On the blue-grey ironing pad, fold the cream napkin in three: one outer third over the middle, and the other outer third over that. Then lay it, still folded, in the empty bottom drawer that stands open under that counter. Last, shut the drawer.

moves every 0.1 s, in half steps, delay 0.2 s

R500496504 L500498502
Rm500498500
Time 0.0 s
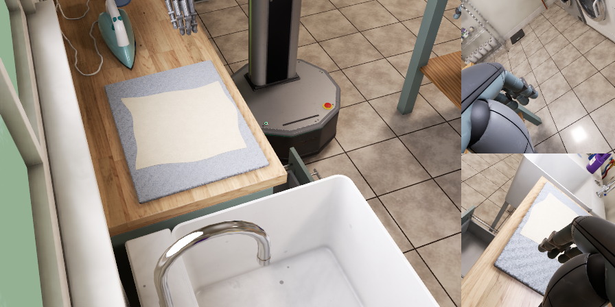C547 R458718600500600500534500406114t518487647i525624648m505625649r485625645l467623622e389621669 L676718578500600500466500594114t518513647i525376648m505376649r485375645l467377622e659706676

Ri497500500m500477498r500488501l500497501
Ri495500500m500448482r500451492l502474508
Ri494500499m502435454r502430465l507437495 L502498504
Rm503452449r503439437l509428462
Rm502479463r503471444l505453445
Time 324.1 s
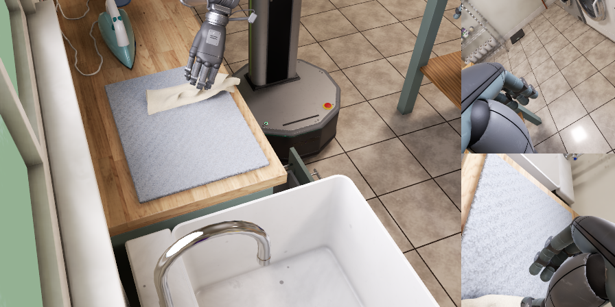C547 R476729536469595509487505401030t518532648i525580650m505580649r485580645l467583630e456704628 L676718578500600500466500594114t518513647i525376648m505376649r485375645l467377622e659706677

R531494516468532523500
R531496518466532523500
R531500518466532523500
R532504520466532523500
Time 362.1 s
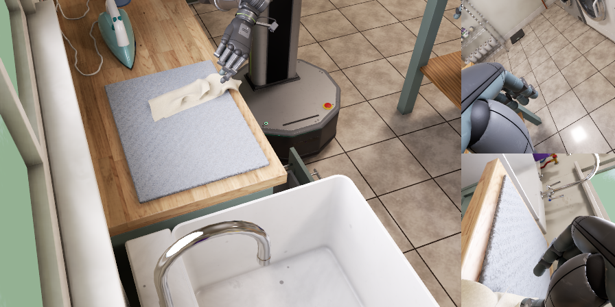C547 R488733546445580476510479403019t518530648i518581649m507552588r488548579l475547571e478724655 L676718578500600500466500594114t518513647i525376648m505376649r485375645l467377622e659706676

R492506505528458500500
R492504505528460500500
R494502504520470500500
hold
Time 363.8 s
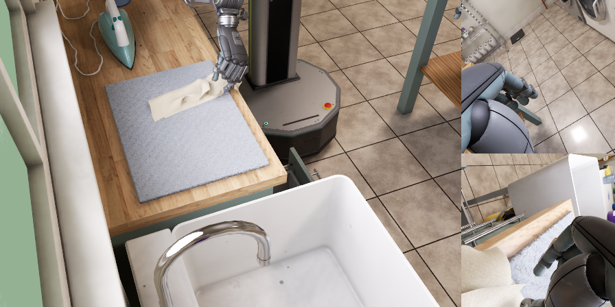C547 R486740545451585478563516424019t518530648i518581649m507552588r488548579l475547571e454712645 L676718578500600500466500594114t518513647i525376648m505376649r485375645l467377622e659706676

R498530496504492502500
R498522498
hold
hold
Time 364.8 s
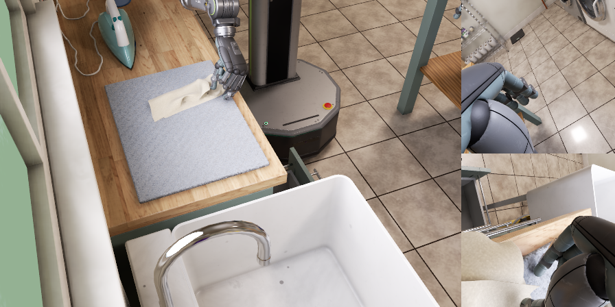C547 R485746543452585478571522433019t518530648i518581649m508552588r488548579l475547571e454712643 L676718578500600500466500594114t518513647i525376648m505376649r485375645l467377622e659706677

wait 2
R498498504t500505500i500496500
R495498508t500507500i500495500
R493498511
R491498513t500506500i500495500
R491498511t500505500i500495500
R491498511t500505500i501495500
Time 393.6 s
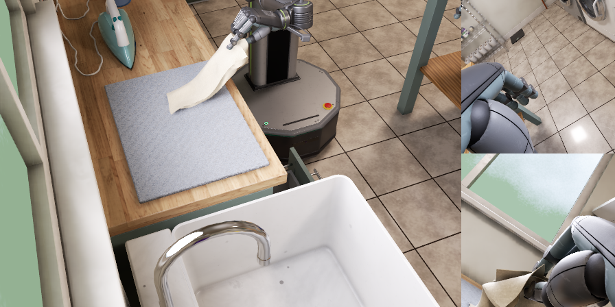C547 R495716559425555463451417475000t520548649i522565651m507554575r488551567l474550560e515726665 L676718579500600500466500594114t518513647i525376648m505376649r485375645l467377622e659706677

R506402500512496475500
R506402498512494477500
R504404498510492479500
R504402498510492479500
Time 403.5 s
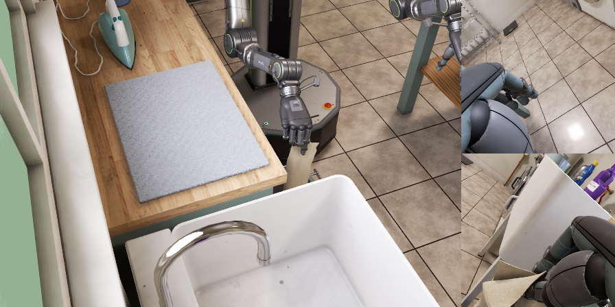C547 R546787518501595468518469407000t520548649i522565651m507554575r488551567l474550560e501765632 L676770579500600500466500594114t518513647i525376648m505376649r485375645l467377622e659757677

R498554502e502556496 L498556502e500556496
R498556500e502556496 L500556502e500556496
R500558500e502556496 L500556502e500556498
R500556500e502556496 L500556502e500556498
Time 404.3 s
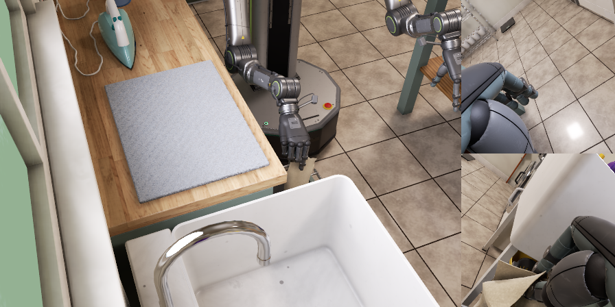C547 R546805518501595468518469407000t520548649i522565651m507554575r488551567l474550560e501783632 L676788579500600500466500594114t518513647i525376648m505376649r485375645l467377622e659775677

R498554502e502556496 L500554500e500556496
R498556502e502556496 L500556500e500556496
R498554502e502556496 L500554502e500556498
R500554502e502556496 L500552502e502556498
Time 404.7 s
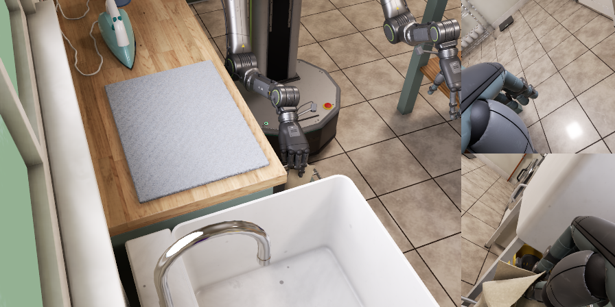C547 R546814518501595468518469407000t520548649i522565651m507554575r488551567l474550560e501792632 L676797579500600500466500594114t518513647i525376648m505376649r485375645l467377622e659784677

R500548502e502554494 L500548502e502554496
R500540502e501552492 L500542502e504550494
R500532500e502540494 L498532502e502540494
R500522500e502528494 L498524502e502528496
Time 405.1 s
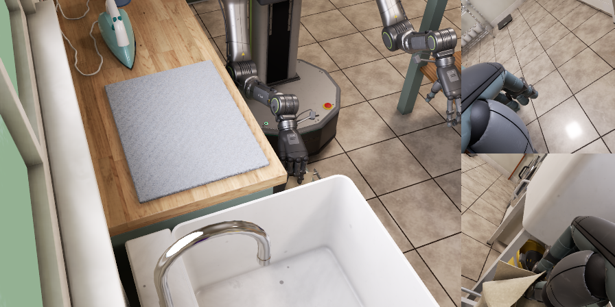C547 R546823518501595469518469407000t520548649i522565651m507554575r488551567l474550560e501801632 L676806579500600500466500594114t518513647i525376648m505376649r485375645l467377622e659793677

R500512500
hold
R498502502
hold
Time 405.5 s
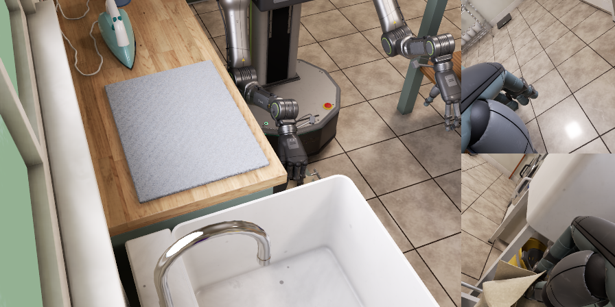C547 R546827518501595468518469407000t520548649i522565651m507554575r488551567l474550560e501807632 L676810579500600500466500594114t518513647i525376648m505376649r485375645l467377622e659798676

hold
hold
hold
hold
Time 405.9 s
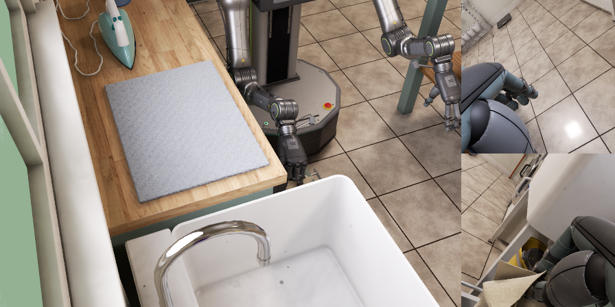C547 R546827518501595468518469407000t520548649i522565651m507554575r488551567l474550560e501807632 L676811579500600500466500594114t518513647i525376648m505376649r485375645l467377622e659798676

hold
R500500498
R503512484500498500500
R508526467500496498500
R510540453
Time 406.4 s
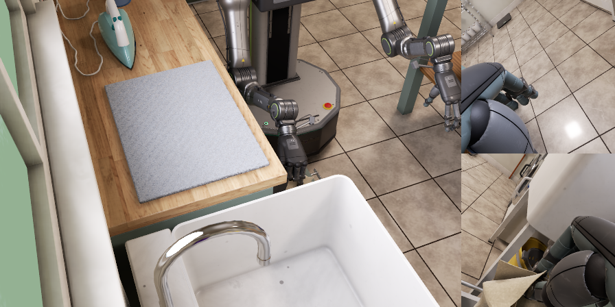C547 R546828518501595469518469407000t520548649i522565651m507554575r488551567l474550560e501807632 L676811579500600500466500594114t518513647i525376648m505376649r485375645l467377622e659799676

R512548445502494496500
R512552445
R510556447502494498500
R509556455
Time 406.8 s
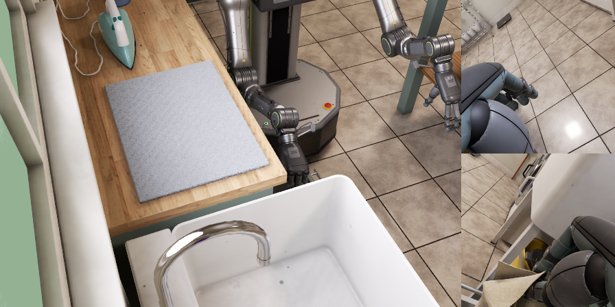C547 R548833512502595469520469407000t520548649i522565651m507554575r488551567l474550560e502805627 L676811579500600500466500594114t518513647i525376648m505376649r485375645l467377622e659799676

R505552462500496500500
R506544471500498500500
R502536480500498500500
R498530496
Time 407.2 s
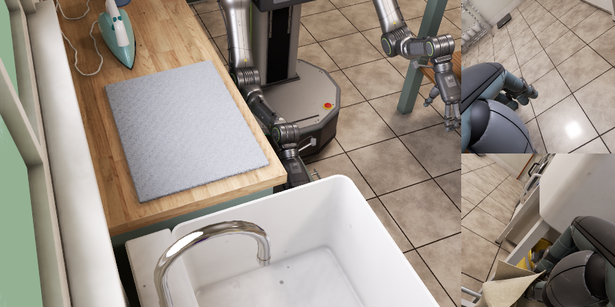C547 R549842504504596471522471407000t520548649i522566651m507554575r488551567l474550560e503800621 L676811579500600500466500594114t518513647i525376648m505376649r485375645l467377622e659799676

R491528515498498498500
R484530533496496496500
R482534548494496494500
R478536554494496496500
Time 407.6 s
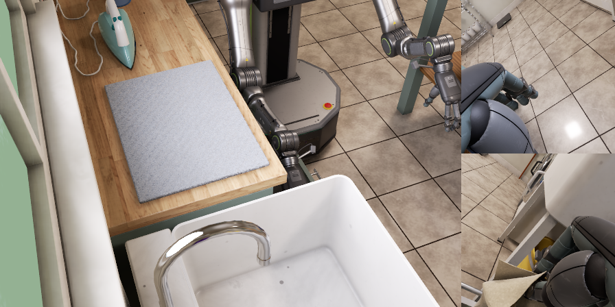C547 R549848502504596471523471407000t520548649i522566651m507554575r488551567l474550560e504799619 L676811579500600500466500594114t518513647i525376648m505376649r485375645l467377622e659799676

R478538558494498496500 L500498500
R478540558
R480542558496500498500
R480544556496500498500
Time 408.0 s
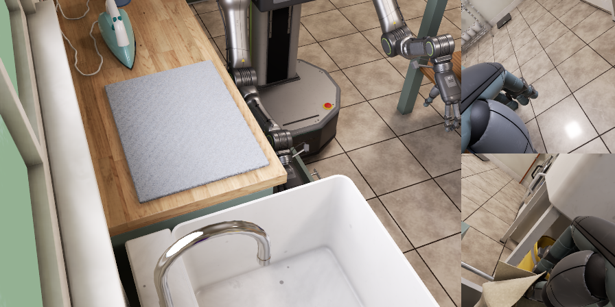C547 R546853509506594468524467409000t520548649i522565651m507554575r488551567l474550560e500805628 L676811579500600500466500594114t518513647i525376648m505376649r485375645l467377622e659799676

R478544556494500498500
R478546556
R478546554496500498500
R480548552
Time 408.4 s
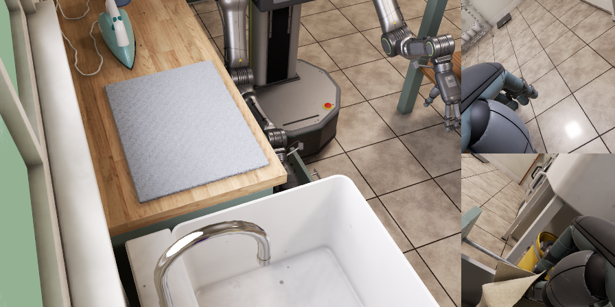C547 R543860518507594465524465410000t520548649i522566651m507554575r488551567l474550560e497810637 L676811578500600500466500594114t518513647i525376648m505376649r485375645l467377622e659798676

R482548550500498498500
R482550550
R482550548504496498500
R480550548506496500500
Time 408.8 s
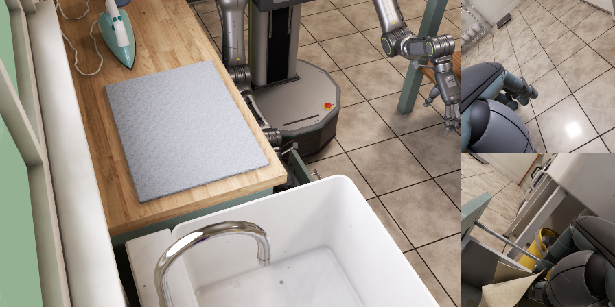C547 R540868526508593464524463410000t520548649i522566651m507554575r488551567l474550560e495814646 L676811578500600500466500594114t518513647i525376648m505376649r485375645l467377622e659798676

R481546544
R486532531504498500500
R493518519 L500498502
hold
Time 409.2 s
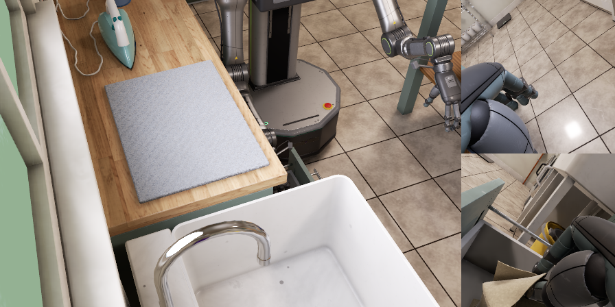C547 R537876533509594466525465410000t520548649i522566651m507554575r488551567l474550560e493816652 L676811578500600500466500594114t518513647i525376648m505376649r485375645l467377622e659798676

hold
hold
hold
R505480486
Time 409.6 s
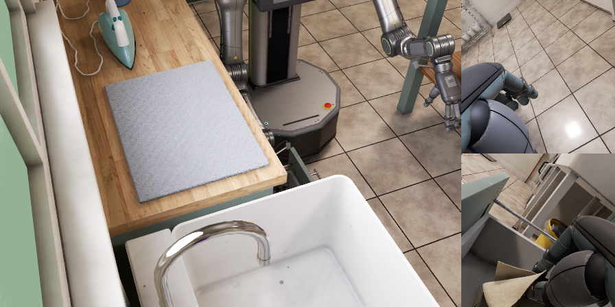C547 R536878536509594467526466410000t520548649i522566651m507554575r488551567l474550560e492817653 L676811579500600500466500594114t518513647i525376648m505376649r485375645l467377622e659798676

R512464471
R517446455498502502500
R520440450
R520436448500504502500
R522434448500504502500
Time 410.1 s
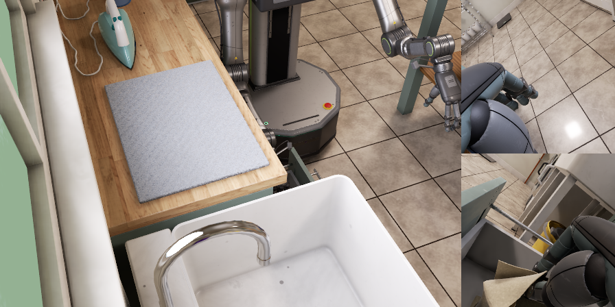C547 R538875532509594467526466410000t520548649i522566651m507554575r488551567l474550560e493816650 L676811579500600500466500594114t518513647i525376648m505376649r485375645l467377622e659798676

R520432448
R520432450
R518430452
R519428454502500502500
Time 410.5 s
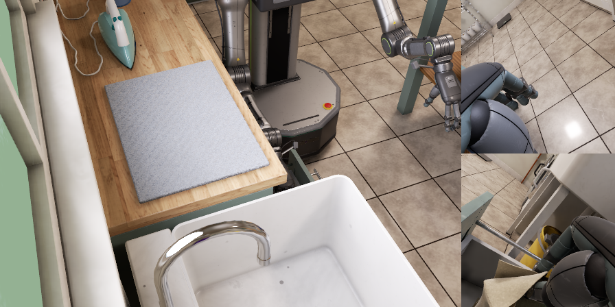C547 R541865524508594467524466409000t520548649i522566651m507554575r488551567l474550560e496813643 L676811579500600500466500594114t518513647i525376648m505376649r485375645l467377622e659798676

R518430452
R520432448
R520446444
R522458440
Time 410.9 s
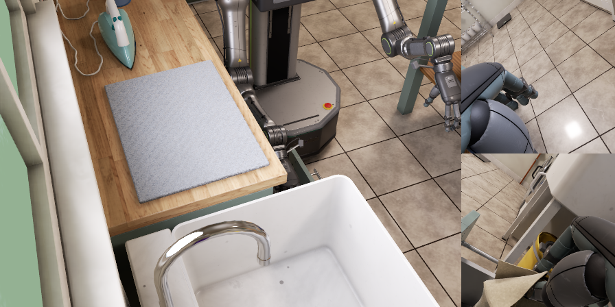C547 R544855516507594467524467409000t520548649i522566651m507554575r488551567l474550560e497809635 L676811579500600500466500594114t518513647i525376648m505376649r485375645l467377622e659798676

R522472442
R520482448
R515488459
R512492467
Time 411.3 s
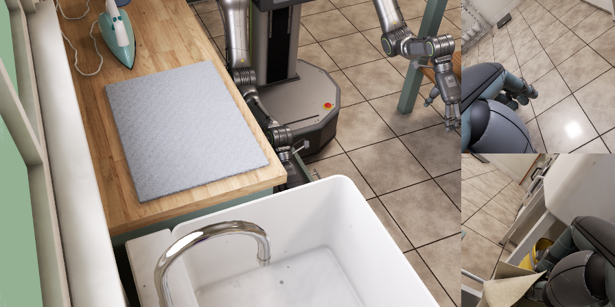C547 R547848507507594468525467409000t520548649i522566651m507554575r488551567l474550560e500803625 L676811579500600500466500594114t518513647i525376648m505376649r485375645l467377622e659798676

hold
R503494490
R502496496
hold
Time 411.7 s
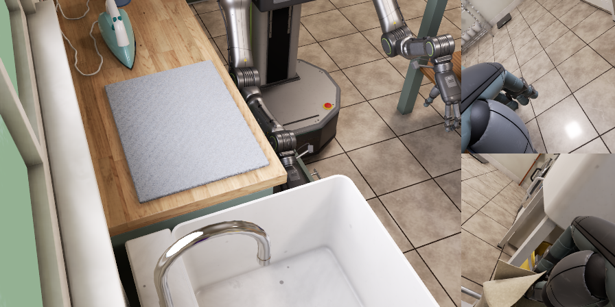C547 R549847501507595468525467409000t520548649i522566651m507554575r488551567l474550560e503799620 L676811579500600500466500594114t518513647i525376648m505376649r485375645l467377622e659799676

hold
hold
hold
hold
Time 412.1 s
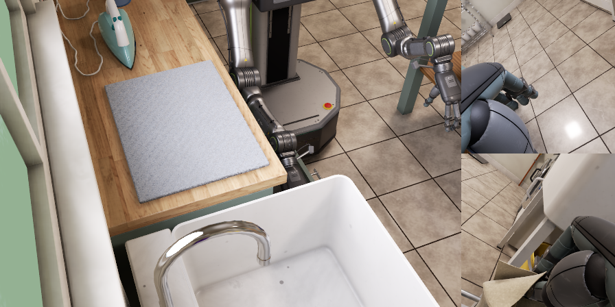C547 R550846500507594468525467409000t520548649i522566651m507554575r488551567l474550560e503798619 L676811579500600500466500594114t518513647i525376648m505376649r485375645l467377622e659799676

hold
hold
R498510504
R497524508
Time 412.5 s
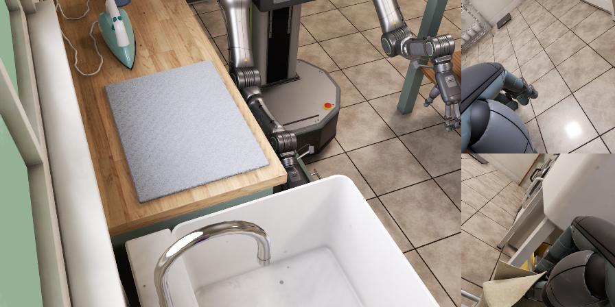C547 R550846500507594468525467409000t520548649i522566651m507554575r488551567l474550560e503798619 L676811579500600500466500594114t518513647i525376648m505376649r485375645l467377622e659799676

R495540514
R493546519
R492550525498500498500
R488550531496500498500
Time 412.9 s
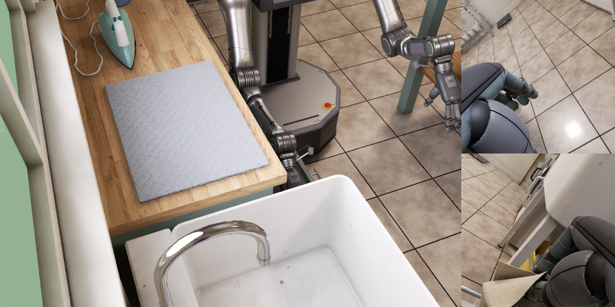C547 R549849501507594468525467409000t520548649i522566651m507554575r488551567l474550560e504799620 L676811579500600500466500594114t518513647i525376648m505376649r485375645l467377622e659798676

R487548537496500498500
R485546541496500498500
R483542543496500498500
R483540545496500498500
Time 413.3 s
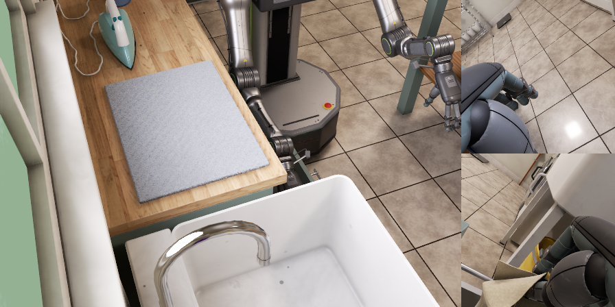C547 R548858505507594467524466409000t520548649i522566651m507554575r488551567l474550560e503802624 L676811579500600500466500594114t518513647i525376648m505376649r485375645l467377622e659798676

R481540546496500498500
R481540546496500498500
R483540545
R483542545498498498500
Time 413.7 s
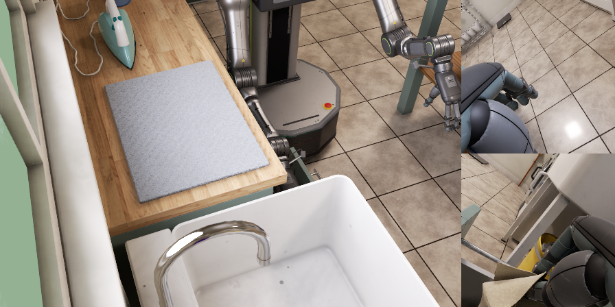C547 R545864512508593465524464410000t520548649i522566651m507554575r488551567l474550560e501807631 L676811579500600500466500594114t518513647i525376648m505376649r485375645l467377622e659798676

R483542543
R483542543500496498500
R483542543
R483538539
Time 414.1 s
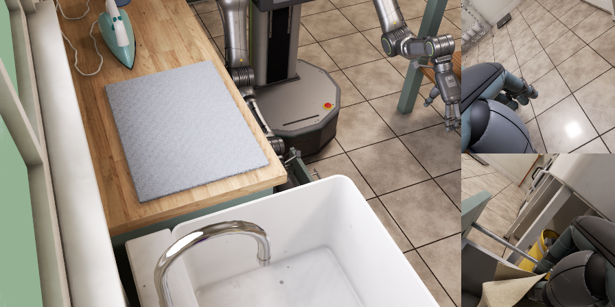C547 R543871519509593463524462411000t520548649i522566651m507554575r488551567l474550560e498810637 L676811579500600500466500594114t518513647i525376648m505376649r485375645l467377622e659798676

R488528529502498498500
R493516517
hold
hold
